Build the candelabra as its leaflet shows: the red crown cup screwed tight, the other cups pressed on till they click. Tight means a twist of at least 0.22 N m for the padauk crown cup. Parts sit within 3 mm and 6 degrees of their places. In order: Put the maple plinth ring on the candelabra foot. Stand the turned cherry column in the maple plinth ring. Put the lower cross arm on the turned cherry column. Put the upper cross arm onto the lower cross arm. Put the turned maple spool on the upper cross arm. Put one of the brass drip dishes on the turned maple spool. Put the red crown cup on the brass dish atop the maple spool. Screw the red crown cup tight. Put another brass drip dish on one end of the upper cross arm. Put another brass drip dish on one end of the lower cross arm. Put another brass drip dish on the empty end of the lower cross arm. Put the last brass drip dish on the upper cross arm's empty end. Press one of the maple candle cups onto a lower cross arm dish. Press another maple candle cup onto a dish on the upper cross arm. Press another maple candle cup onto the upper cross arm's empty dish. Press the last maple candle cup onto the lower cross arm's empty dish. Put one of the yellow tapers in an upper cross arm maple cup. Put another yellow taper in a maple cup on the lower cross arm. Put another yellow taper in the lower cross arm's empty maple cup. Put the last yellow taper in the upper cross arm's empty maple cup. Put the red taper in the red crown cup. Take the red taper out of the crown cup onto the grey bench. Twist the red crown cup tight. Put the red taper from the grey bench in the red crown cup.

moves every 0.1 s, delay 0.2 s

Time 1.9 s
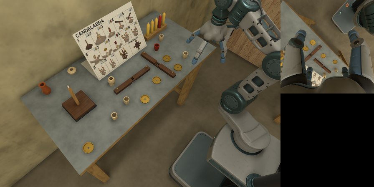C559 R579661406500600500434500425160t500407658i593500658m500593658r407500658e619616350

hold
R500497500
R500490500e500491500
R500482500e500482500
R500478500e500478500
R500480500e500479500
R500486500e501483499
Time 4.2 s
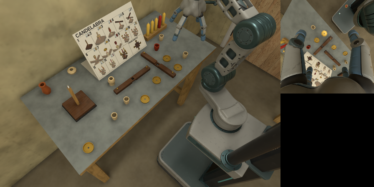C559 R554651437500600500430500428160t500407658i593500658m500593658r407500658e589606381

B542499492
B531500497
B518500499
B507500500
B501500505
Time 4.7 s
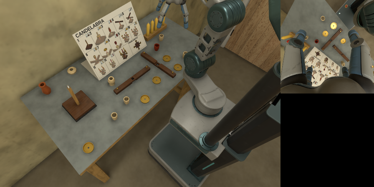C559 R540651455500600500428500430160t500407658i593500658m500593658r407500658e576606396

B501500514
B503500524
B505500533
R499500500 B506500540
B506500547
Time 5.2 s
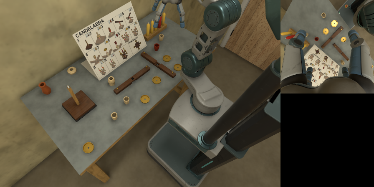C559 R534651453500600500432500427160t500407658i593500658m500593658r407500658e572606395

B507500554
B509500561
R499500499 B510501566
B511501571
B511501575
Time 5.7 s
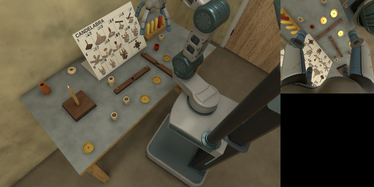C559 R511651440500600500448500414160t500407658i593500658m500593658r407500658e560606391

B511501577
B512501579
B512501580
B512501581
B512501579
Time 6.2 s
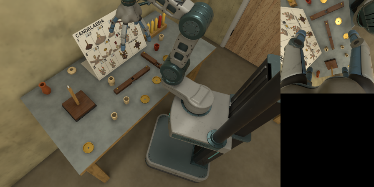C559 R485651415500600500475500403160t500407658i593500658m500593658r407500658e545606382

B511501577
B511501574
B511501570
B510501564
B508501559
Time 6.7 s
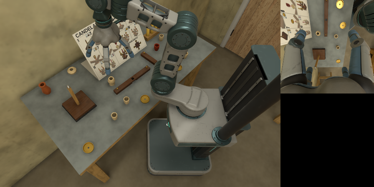C559 R467651382500600500505500400160t500407658i593500658m500593658r407500658e534606369

B507501553
B507501546
R500500501 B506500537
B505500529
B503500521
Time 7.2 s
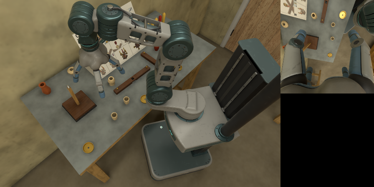C559 R460651357500600500526500403160t500407658i593500658m500593658r407500658e529606359

B502500514
R500500501
hold
hold
hold
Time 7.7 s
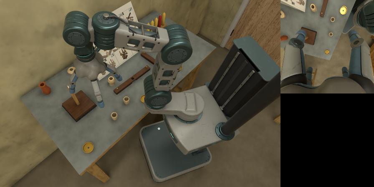C559 R459651350500600500532500405160t500407658i593500658m500593658r407500658e528606357

hold
B500500502
B502500510
B505500522
B506500525
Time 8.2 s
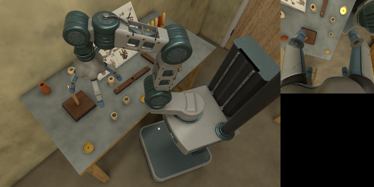C559 R459651349500600500532500405160t500407658i593500658m500593658r407500658e528606356

B504500516
B506500511
B516500519
B529501535
B541502549
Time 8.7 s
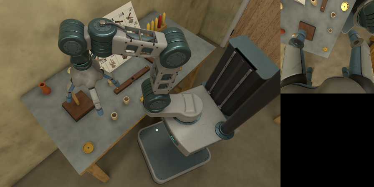C559 R456650339499600500539500408160t500407658i593500658m500593658r407500658e524606351

R499501498 B549503559
R500500498 B553503564
B555503565
B553503563
B547502557
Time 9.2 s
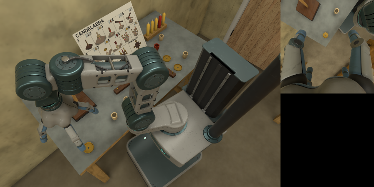C559 R439651299500600500559500419160t500407658i593500658m500593658r407500658e503606327

B538502545
R501499502 B527501532
B514500516
R500499503
hold
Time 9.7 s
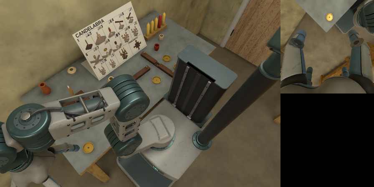C559 R433651270500600500571500430160t500407658i593500658m500593658r407500658e492606308

hold
hold
hold
hold
hold
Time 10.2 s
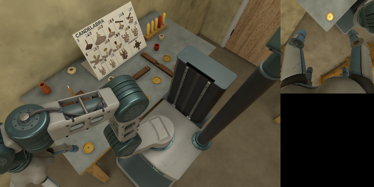C559 R433651271500600500571500429160t500407658i593500658m500593658r407500658e492606308

R499501502t500501500i499500500m500499500r501500500
R495508512500503500500t500512500i488500500m500488500r512500500
R489516524500507500500
R483524536500511500500t500511499i489500499m500489499r511500499
R479529544500514500500t500511499i490500499m500490499r510500499
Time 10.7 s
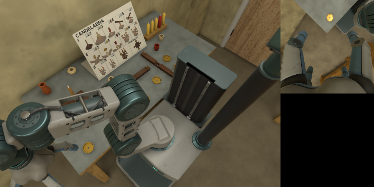C559 R431654276500600500567500426148t500417658i584500658m500584658r416500658e493606310

R477531549500516500500t500512500i489500500m500489500r511500500
R476530550500518500500t500513500i488500500m500488500r512500500
R476530551500521500500t500513500i488500500m500488500r512500500
R476529551500522501500t500512500i488500500m500488500r512500500
R476528552501523501500t500512500i488500500m500488500r512500500
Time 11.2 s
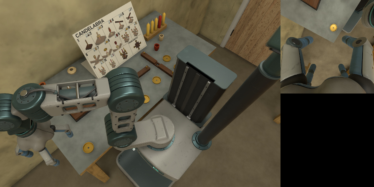C559 R419670301501600500541499409114t500435657i568500658m500568658r432500658e489606315

R475526553501524501500t500512500i488500500m500488500r512500500
R474525553501525501500t500505500i488500500m500488500r512500500
R475523554501527501500t500504500i495500500m500495500r505500500
R476522555501528501500i495500500m500495500r505500500
R477522556500528501500t500508499i490500498m500490498r510500498
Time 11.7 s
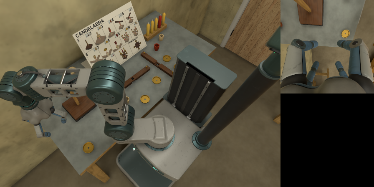C559 R406684329501600500497500400084t500449657i552500658m500552658r448500658e476606322

R479522557500529501500t500501500i499500500m500499500r501500500
R483521558501529501500i501500500m500501500r499500500
R487521558501530501500i503500501m500503501r497500501
R490522558501530501500
R493523559501530500500
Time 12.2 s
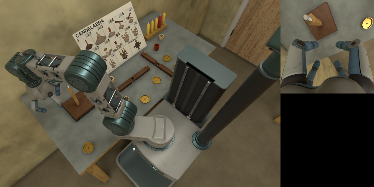C559 R396696360500600499447500415079t500451657i549500657m500549657r451500657e460610335

R496524560501529500500
R500524560501529501500
R503523560501528501500
R506522559501527501500
R507522559501526501500
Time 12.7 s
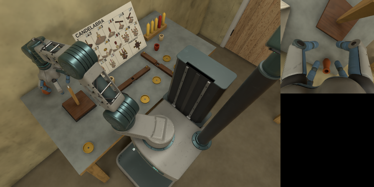C559 R395709392501600499411500455080t500451657i550500658m500550658r450500658e450619354

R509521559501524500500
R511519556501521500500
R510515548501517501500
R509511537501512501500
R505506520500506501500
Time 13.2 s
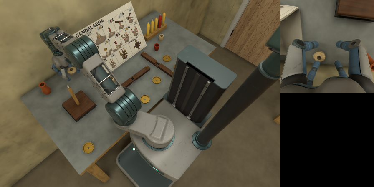C559 R399719421500600500400500494080t500451657i550500658m500550658r450500658e448631374

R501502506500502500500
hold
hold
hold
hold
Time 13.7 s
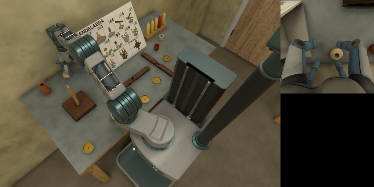C559 R401721426500600499400500500080t500451657i550500658m500550658r450500658e448634377

R492500493
R484501486
R477503480
R476505478
R479512484
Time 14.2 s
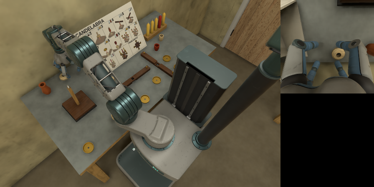C559 R395722421500600500400500500080t500451657i550500658m500550658r450500658e445635375

R484519491
R491520498
R498517500t500505500i495500500m500495500r505500500
R503510498t500503500i494500499m500494499r506500499
R505504495t500504500i496500500m500496500r504500500
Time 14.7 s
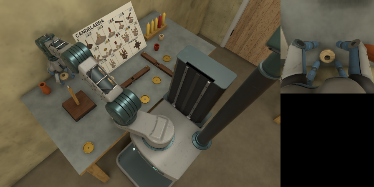C559 R388730417501600500400501500078t500452657i549500658m500549658r451500658e440641374

R506500493t500503499i495500499m500495499r505500499
R507500493t500503499i496500499m500495499r505500499
R506500493t500500501i501500500m500499500r501500500
R505499494t500499501i502500501m500502501r499500501
R504500496i502500501r498500501
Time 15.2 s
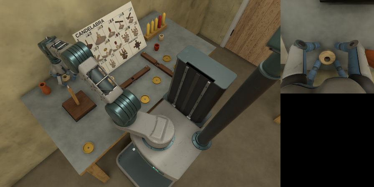C559 R391731414500600500400500500067t500457657i542500657m500543657r457500657e441637371

R502500499500500500500
hold
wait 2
R495501505t500505500i495500500m500495500r505500500
R491502509t500504499i495500499m500494499r505500499
R493502507t500507498i490500497m500489497r510500497
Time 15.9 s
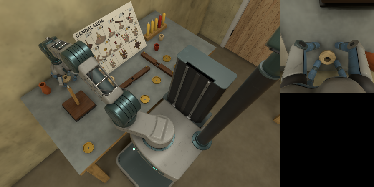C559 R392731413500600500400500500070t500456658i544500658m500545658r456500658e442637371

Rt500507498i489500497m500490497r510500497
Ri492500498r508500498
Ri494500499m500495499r506500499
Rt500503500
hold
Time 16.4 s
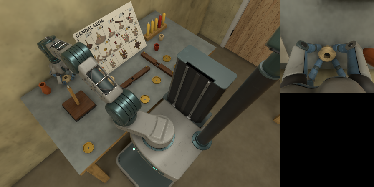C559 R389731415500600500400500500052t500463656i535500656m500535656r464500656e441639373

R500499500
R499493500m500495499
R500485499500498500500
R504475495500491500500
R509466490500484500500
R512457484500476500500
R514452478500468500500
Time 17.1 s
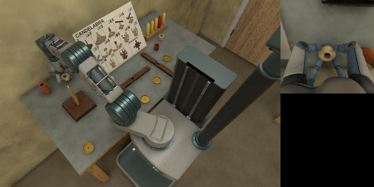C559 R390723414500600500400500491052t500463657i535500656m500535656r464500656e444633370

R514451473500463500500
R514453470500461499500
R512455468499460499500
R511458467499460499500
R511460465500460499500
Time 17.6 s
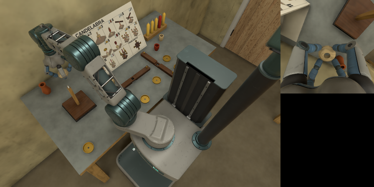C559 R397699401499600501424500435052t500463657i535500656m500535656r464500656e455617357

R512462461500460499500
R514465457499460499500
R516469454499461499500
R518477454499466499500
R520487456500472499500
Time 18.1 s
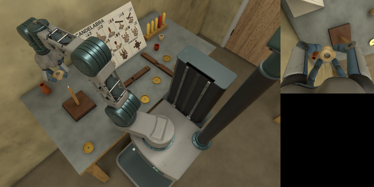C559 R404679381499600500488500401052t500463657i535500656m500535656r464500656e468608343

R519498464500479499500
R516505473499486499500
R509505486499493499500
hold
hold
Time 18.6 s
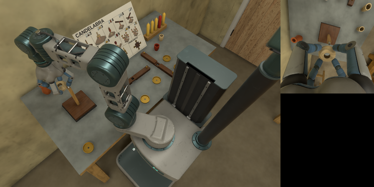C559 R413675362500600500528500404052t500464657i535500656m500535656r464500656e480605334

hold
R505501509
R509503517
R510508518
R507514512
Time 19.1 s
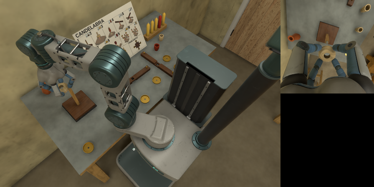C559 R415676364500600500529500404052t500464657i535500656m500535656r464500656e481605336

R504519506
R501521502
R500521500
R500521499
R500521500
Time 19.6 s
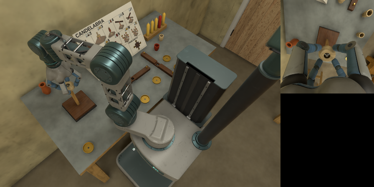C559 R417685369500600500529500404052t500463657i535500656m500535656r464500656e480605337

R500521500
R500521500
R500518499
R501511500
hold
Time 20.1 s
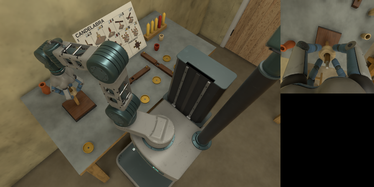C559 R417696369501600500529500404052t500463657i535500656m500535656r464500656e477606339

R500500500
hold
Ri496500499m500496499r505500499
R500500500498499497500t500502499i497500499m500498499r504500499
R499501501496499493500i498500500m500498500r503500500
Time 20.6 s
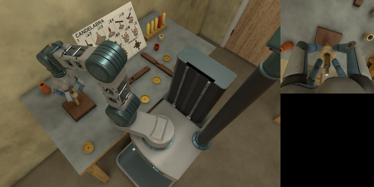C559 R417698369500600500529500404052t500463657i535500656m500535656r464500656e477606339

R498502501494500490500t500501500m500499500
R498503501493501488500i499500500r502500500
R499503501493500486500t500502500i497500500m500498500r503500500
R499504501492500485500t500503500m500498500
R498504501492500486500r504500499
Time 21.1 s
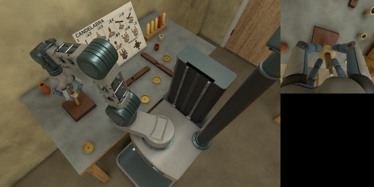C559 R417699369516598491528487405052t500463657i535500656m500534656r465500657e465609346

R499505502493500487500t500503500i498500500m500498500
R499506501493500488500r504500499
R499507500494500489500t500503499m500498500
R500509500496500493500i499500500r504500499
R501512500498500496500i499500500
